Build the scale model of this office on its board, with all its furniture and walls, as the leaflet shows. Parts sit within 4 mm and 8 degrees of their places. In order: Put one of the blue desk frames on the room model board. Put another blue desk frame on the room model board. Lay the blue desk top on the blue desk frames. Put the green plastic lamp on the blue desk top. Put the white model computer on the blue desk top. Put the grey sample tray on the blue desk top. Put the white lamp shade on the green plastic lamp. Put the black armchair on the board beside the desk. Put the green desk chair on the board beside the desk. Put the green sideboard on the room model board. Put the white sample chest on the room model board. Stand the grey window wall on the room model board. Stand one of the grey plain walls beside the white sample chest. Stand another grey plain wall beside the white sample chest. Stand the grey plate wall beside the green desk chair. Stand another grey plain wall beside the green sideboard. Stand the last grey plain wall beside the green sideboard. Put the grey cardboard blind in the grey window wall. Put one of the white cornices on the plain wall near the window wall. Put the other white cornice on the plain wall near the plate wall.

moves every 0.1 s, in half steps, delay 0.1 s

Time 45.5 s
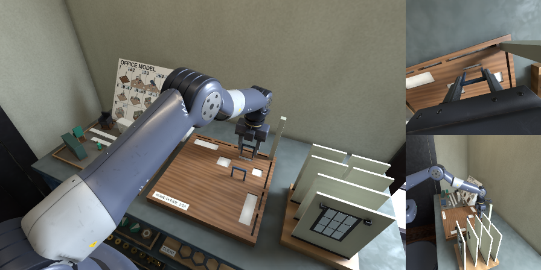C540 R541648403500600500591500458052e491554344

hold
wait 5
R498498500
hold
R498498498
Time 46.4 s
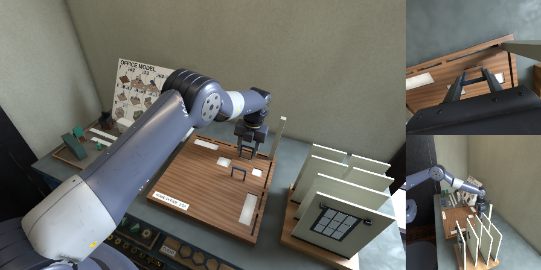C540 R541649403500600500591500458052e491554344

hold
hold
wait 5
R500500498500498500500
R502500498
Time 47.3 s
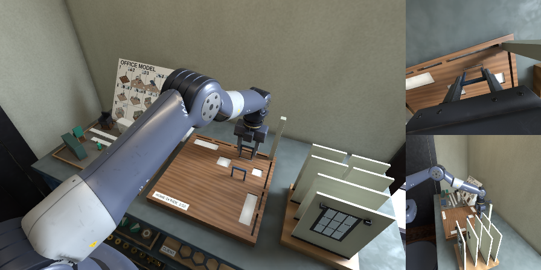C540 R541649403500600500591500458052e491554344

R502500498
R500502498
R500504498
R500504498
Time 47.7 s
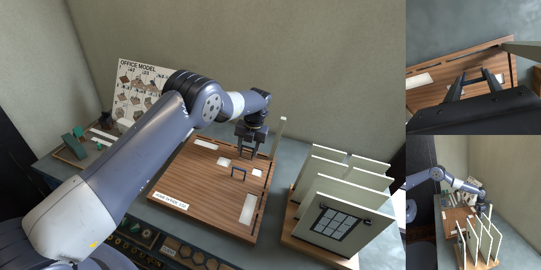C540 R541649403500600500591500459052e492555344

hold
R498504498
R498506500
R498508500
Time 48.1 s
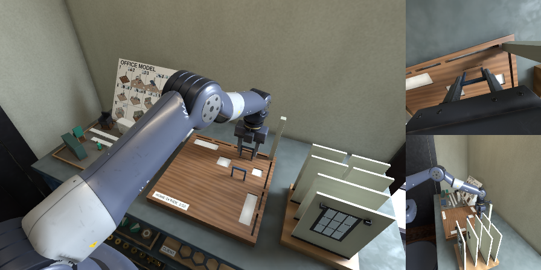C540 R541650403500600500591500459052e492555344

hold
hold
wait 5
R500500498500500500524
hold
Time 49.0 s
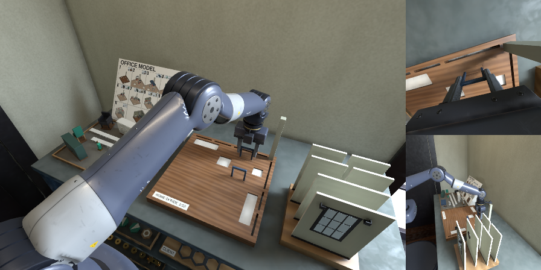C540 R541651403500600500591500459057e492556345

hold
hold
hold
hold
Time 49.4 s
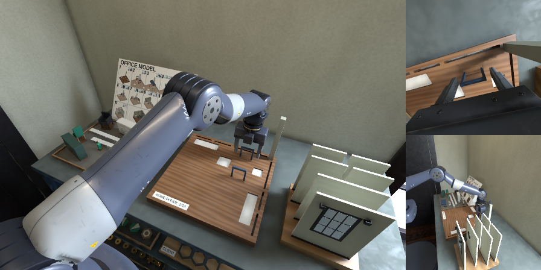C540 R541651403500600500591500459076e492556345

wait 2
R498482498
R498464498
R498444498
R490438495500498500500
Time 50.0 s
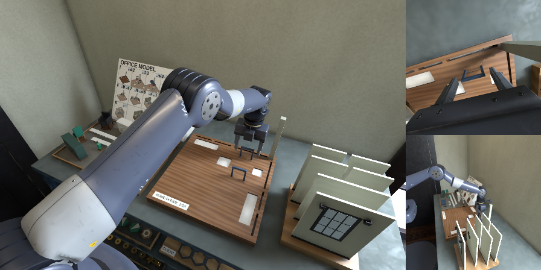C540 R541644403500600500591500459076e491551343

R465448491500488500500
R437466489500480500500
R419482488500476500500
R411494485500474500500
